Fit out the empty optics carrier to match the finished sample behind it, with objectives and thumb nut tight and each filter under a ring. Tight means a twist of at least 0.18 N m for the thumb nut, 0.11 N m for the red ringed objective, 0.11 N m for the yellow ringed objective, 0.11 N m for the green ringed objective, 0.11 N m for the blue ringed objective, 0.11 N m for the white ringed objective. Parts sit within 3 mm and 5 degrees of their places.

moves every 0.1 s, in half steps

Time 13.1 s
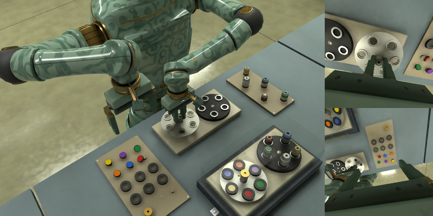C547 R468658385499600499420499439110e399613398 L501706426497600498419496441021e558637465

hold
hold
hold
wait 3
L501500503
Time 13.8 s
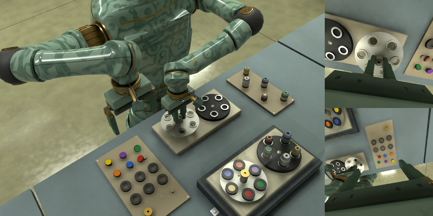C547 R468658385499600499420499439110e399613398 L501706426497600499419496441021e558637465

L501504503
L501506503
L501508503
L501510503
L500498500500500500500
L501498503
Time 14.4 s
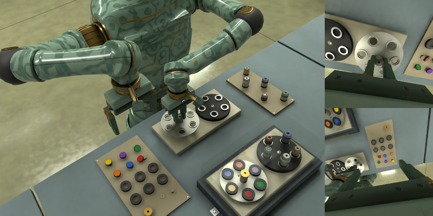C547 R468658385499600499420499439110e399613398 L501706426496600498419496441021e558637465

hold
hold
L499498502
hold
hold
L501498503
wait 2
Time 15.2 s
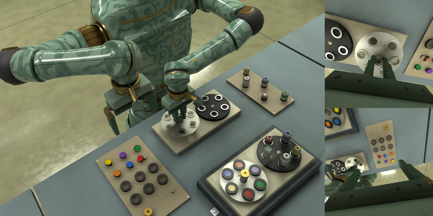C547 R468658385499600499420499439110e399613398 L501706426496600498419496441021e558637465

L502498501
hold
L502500501501500498500
L502502501
L500502500
L500502500
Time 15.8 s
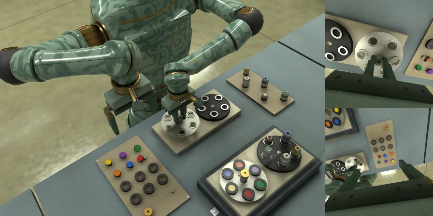C547 R468658385499600499420499439110e399613398 L501707426497600499419497441021e558637465

L499504502
L499504502
L500506500
L500508500
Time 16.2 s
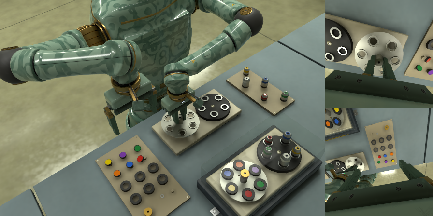C547 R468658385499600499420499439110e399613398 L501708426497600499419497441021e558638465

L500506500
L500502500
L500502500
L502504501
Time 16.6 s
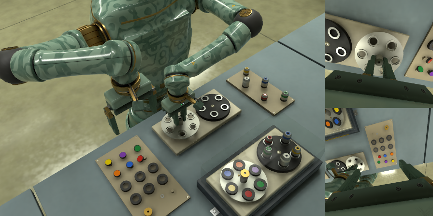C547 R468658385499600499420499439110e399613398 L501709425497600499419497441021e558638465

L502504501
L502504501
L502504501
L502504501
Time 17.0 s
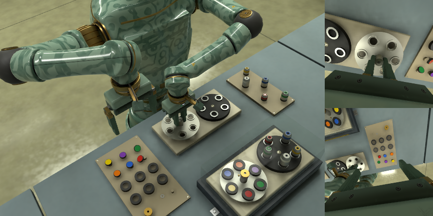C547 R468658385499600499420499439110e399613398 L501710426497600499419496441021e558639465

L502504501
L502506501
L502506501
L502504501
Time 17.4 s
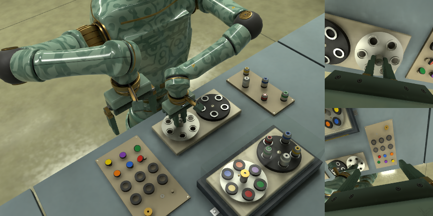C547 R468658385499600499420499439110e399613398 L501712426497600499419496441021e558640464

L502504501
L502506501
L502504501
L502502501
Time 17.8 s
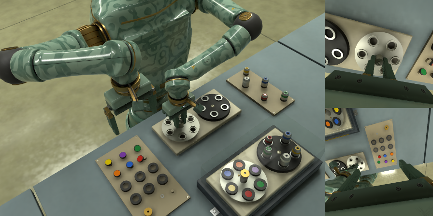C547 R468658385499600499420499439110e399613398 L501713426497600499419496441021e558641464

L502502501
hold
L502500501
L502500501
hold
L502500501
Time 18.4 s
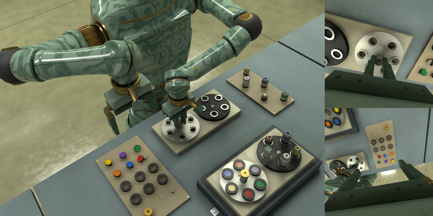C547 R468658385499600499420499439110e399613398 L501714426497600499419496441021e558641464

hold
hold
L502500501500500500515
L502500501500500500513
hold
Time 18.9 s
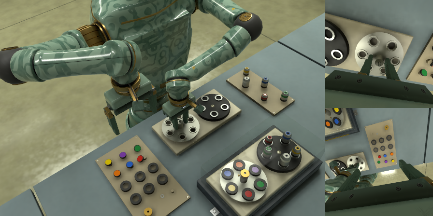C547 R468658385499600499420499439110e399613398 L501714425496600499419496441034e558642464

hold
L499498502
L499484502
L500468500
L500446500
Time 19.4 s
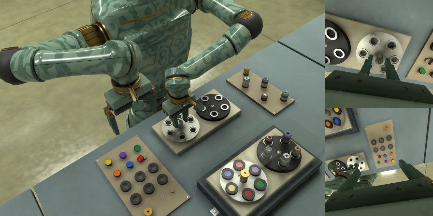C547 R468658385499600499420499439110e399613398 L501711425497600498419496441034e558639465

L499428502
L511420512
L525424528
L545446545
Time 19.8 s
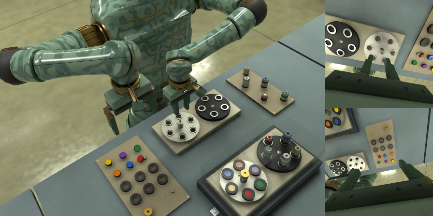C547 R468658385499600499420499439110e399613398 L504695428496600498419496441034e561628469

L561472560e566482549
L569490567
L570496568503500499505
L567496566
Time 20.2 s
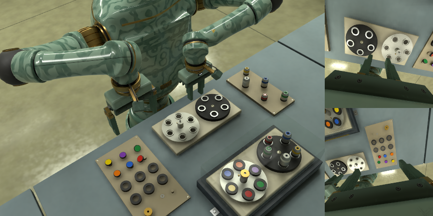C547 R469658385499600499420499439110e399613398 L518691441496600498419496441039e576624481

L564500567
L564500567
L565498565
L567496566e553508588
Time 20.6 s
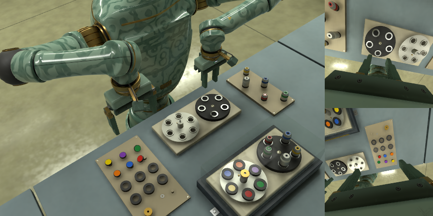C547 R468658385499600499420499439110e399613398 L532690455496600498419496441039e588624497

L568496569501500498505e550514593
L568496569
L566498568503500499504
L564504567
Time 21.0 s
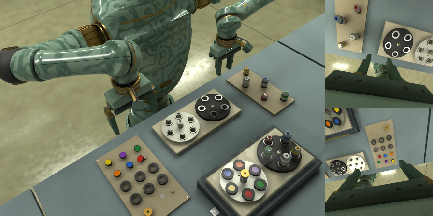C547 R468658385499600499420499439110e399613398 L546689470496600498419496441043e598627519

L564508567
L566514568
L570520565500500500504
L558520551
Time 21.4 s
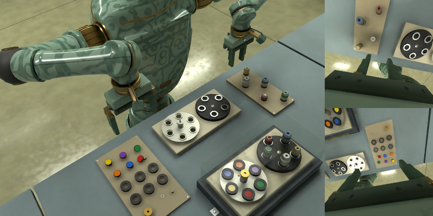C547 R468658385499600499420499439110e399613398 L561692484496600498419495441047e600635545

L531512526503500499500
hold
hold
hold
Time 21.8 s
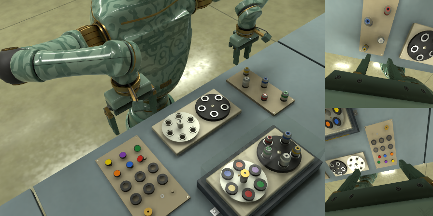C547 R468658385499600499420499439110e399613398 L565693487496600499419496441047e599637551

hold
hold
hold
R503512495500500500486
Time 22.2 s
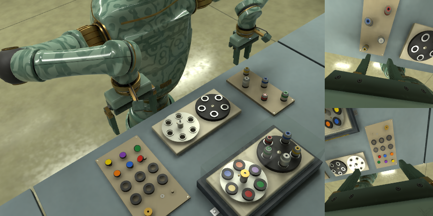C547 R468658385499600499420499439110e399613398 L565693487496600499419496441047e599637551

R509528486500500500473
R515548476
R518564468500500500486
R519574462
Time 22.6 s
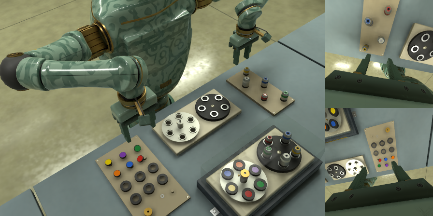C547 R471668380499600500420499439069e402617395 L565693487496600499419496441047e599637551

R518576460498500499486
R520578461
R521580463498500499487
R519580462
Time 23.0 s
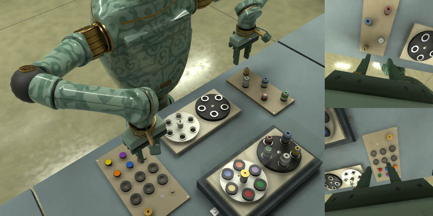C547 R476685372498600499420498439042e407624391 L565693487496600499419496441047e599637551

R518580464499500497486
R515580469
R513582475498500499496
R512584481
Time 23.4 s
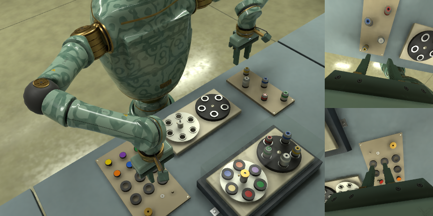C547 R479703365499600500420499439024e413632387 L565693487496600499419496441047e599637551

R510584488
R506574494
R502560497
R501542498
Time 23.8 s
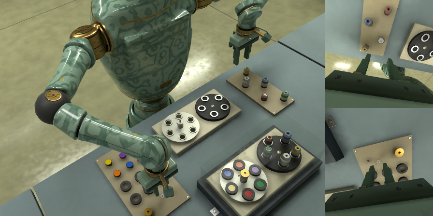C547 R481719363499600499420499439024e417640386 L565693487496600499419496441047e599637551

R500528500
R500514500
hold
hold
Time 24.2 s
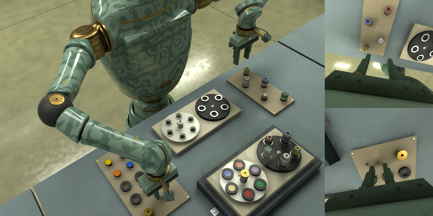C547 R481723363499600499420499439024e417643386 L565693487496600499419496441047e599637551

R499498502
R499498502500500500495
R500500500
R500502500
R500504500
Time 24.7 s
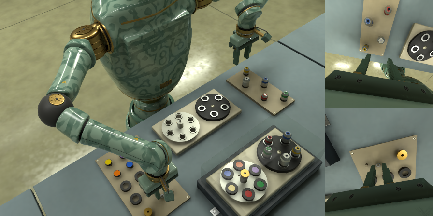C547 R481723363499600499420499439019e418643386 L565694487496600499419496441047e599637551

R500506500
R500508500
R500508500
R500506500
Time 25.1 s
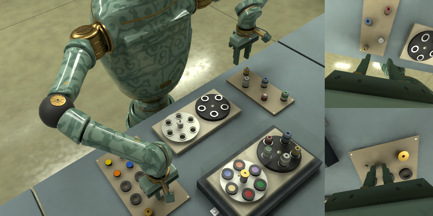C547 R481725363499600499420499439019e418644386 L565693487496600499419496441047e599637551

R500504500
R499502502
R499502502
hold
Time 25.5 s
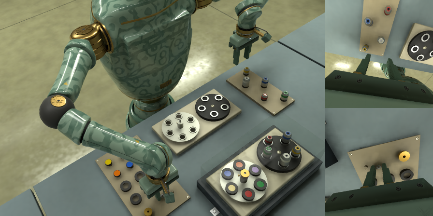C547 R481726363499600499420499439019e418644386 L565693487496600499419496441047e599637551

hold
R500500500
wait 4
R500500500
hold
R499502502
hold
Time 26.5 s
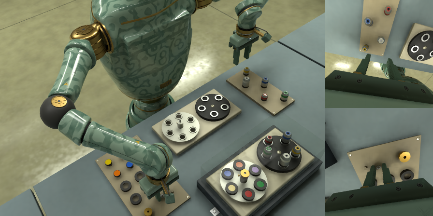C547 R481726363499600499420499439019e418644386 L565693487496600499419496441047e599637551

hold
hold
R497500501500500500497
hold
R500500500500500500497
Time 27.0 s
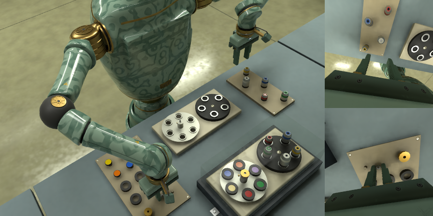C547 R481726363499600499420499439013e418644386 L565693487496600499419496441047e599637551

R500500500
R500500500500500500497
hold
R500500500500500500497
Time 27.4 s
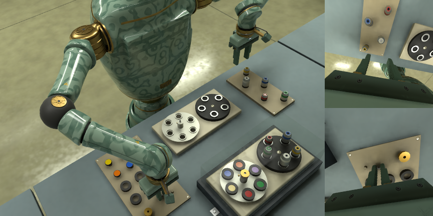C547 R481726363499600499420499439011e418644386 L565693487496600499419496441047e599637551

hold
hold
hold
R498486499
R498470499
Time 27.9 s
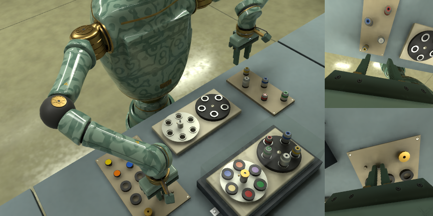C547 R481725363499600499420499439010e418644386 L565694487496600499419496441047e599637551

R501450503 L499498502
R502438508
R504434519
R506440535
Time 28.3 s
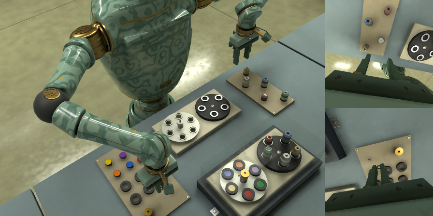C547 R481713365499600499420499439010e416638386 L565693487496600499419496441047e599637551

R514456553
R517474567
R518486573e506484502
R518492573
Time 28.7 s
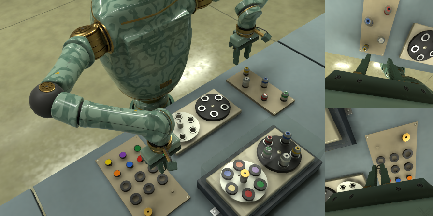C547 R485707378499600499420499439010e415633387 L565693487496600499419496441047e599637551

R521494572
R522494573
R521492575
R519490576
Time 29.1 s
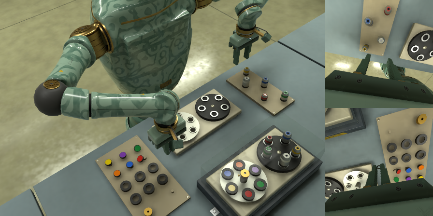C547 R489705394499600499420498440010e420632387 L565693487496600499419496441047e599637551

R517490577
R519492576
R519492576
R519494576
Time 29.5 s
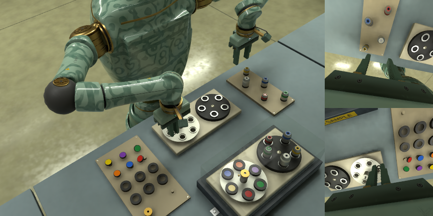C547 R493703410499600499420498439010e427631387 L565693487496600499419496441047e599637551

R520498574
R520504569
R517516556
R511526538
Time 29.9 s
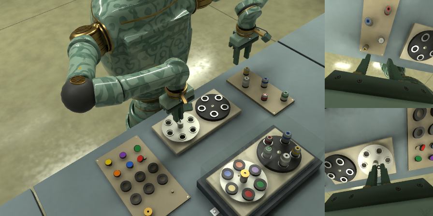C547 R497705425499600499420498440010e438632388 L565693487496600499419496441047e599637551

R506524525
R502516515
R500508507
hold
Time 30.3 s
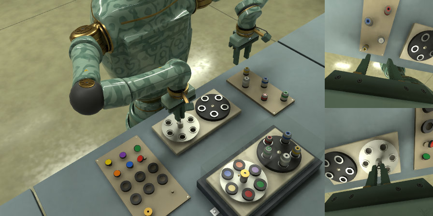C547 R498709429499600499420499439010e441634388 L565693487496600499419496441047e599637551

hold
hold
R500500500
R498502499
R498502499
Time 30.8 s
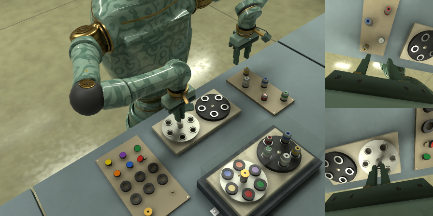C547 R498709428499600499420499439010e441635388 L565693487496600499419496441047e599637551

R500504500
R500504500
R500504500
R499504502
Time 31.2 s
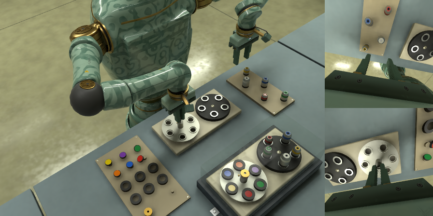C547 R498710428499600499420499439010e441635388 L565693487496600499419496441047e599637551

hold
R499502502
R500502500
R500502500
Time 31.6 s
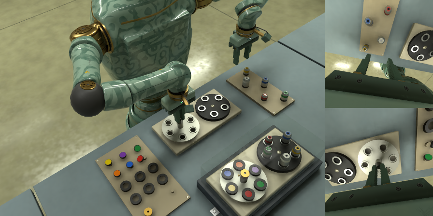C547 R498711428499600499420499439010e441636388 L565693487496600499419496441047e599637551

R500502500
R500502500
R498502499
R498504499
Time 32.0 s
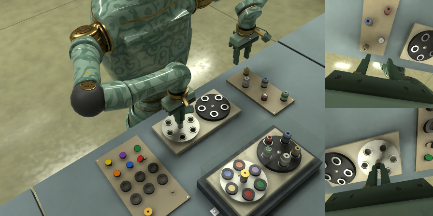C547 R498711428499600499421499439010e441636387 L565693487496600499419496441047e599637551

R498504499
R498504499
R498504499
R498504499
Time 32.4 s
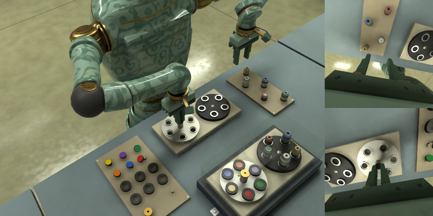C547 R498712428499600499421499439010e441636387 L565693487496600499419496441047e599637551

R500500500
hold
hold
R497498501
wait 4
R500500500
R499502502
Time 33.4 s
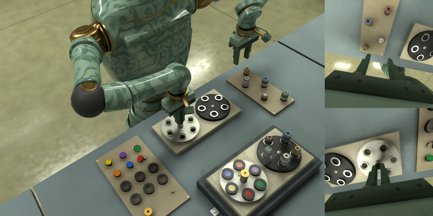C547 R498712428499600499420499439010e441636387 L565693487496600499419496441047e599637551

hold
R499502502
R500502500
R500502500
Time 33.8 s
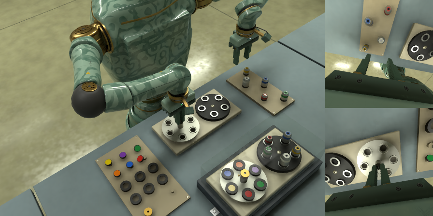C547 R498713428499600499420499439010e441637387 L565693487496600499419496441047e599637551

hold
hold
R499500502500500500510
hold
hold
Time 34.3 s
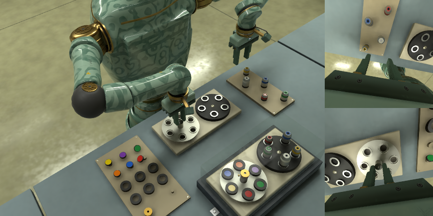C547 R498713428499600499420499439020e441637387 L565693487496600499419496441047e599637551

hold
hold
R500490500
R500478500
R497462493
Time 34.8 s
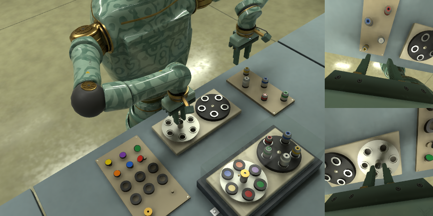C547 R498711428499600499420499439020e441636388 L565693487496600499419496441047e599637551

R492446483
R486454463
R479478439
R474496425
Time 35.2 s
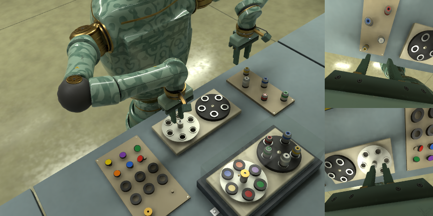C547 R496703420499600499420499439020e433630387 L565693487496600499419496441047e599637551

R471504422
R470506424
R472504425500500500503
R473502424
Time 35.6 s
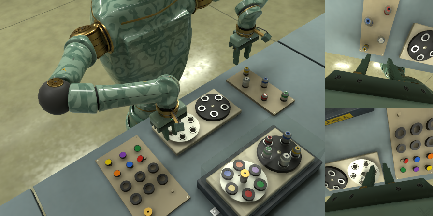C547 R489704403499600500420500439023e421631387 L565693487496600499419496441047e599637551

R470504424497500501503
R470504424
R470502424
R470502424
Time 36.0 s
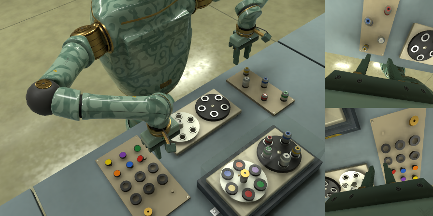C547 R483704387499600499421499439026e413632388 L565693487496600499419496441047e599637551

R468504423500500500505
R470504424
R470506424
R472508425
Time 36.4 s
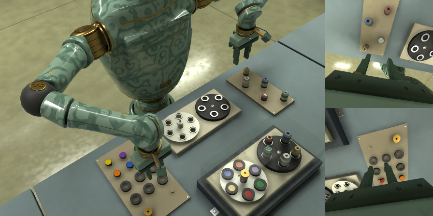C547 R476706370499600500421500439031e409633388 L565693487496600499419496441047e599637551

R473510426497500501505
R481518441500500500500e524472499
R490520460500500500500e540440504 Le501500498
R494508480497502501500e529452506
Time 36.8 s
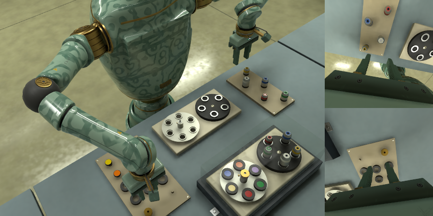C547 R472709357499600501421500439036e414628388 L565693487496600499419496441047e599637551

R496500495497502501500e511476505
R498498499e501492503
hold
hold
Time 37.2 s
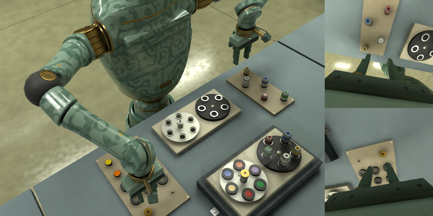C547 R472710356499600500420499440036e415625389 L564693487496600499419496441047e600637551

hold
hold
hold
R500502500500504500504
R499506497500510500500e498512496
